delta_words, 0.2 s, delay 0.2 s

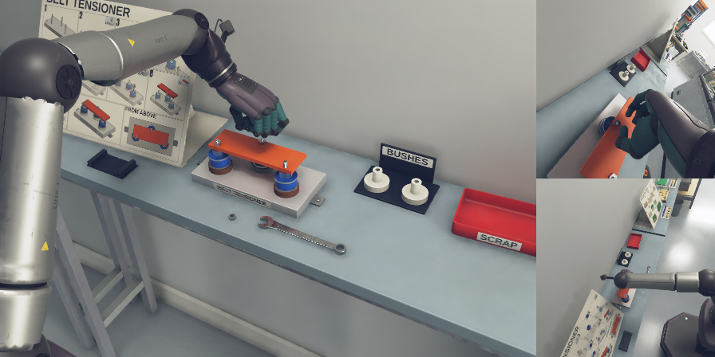R -53 659 919, 0 100 1, 94 1 -34, 9, tips 18 30 106, 18 65 108, 6 43 74, -10 40 66, -21 39 60. Base. Camera 1641, -4 64 77, 100 6 0

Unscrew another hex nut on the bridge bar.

R right 1 down 20 away 5 tipnear 1 cw 9 open 1t500500500i500499500m500500500r500500500l500500499 B500500500
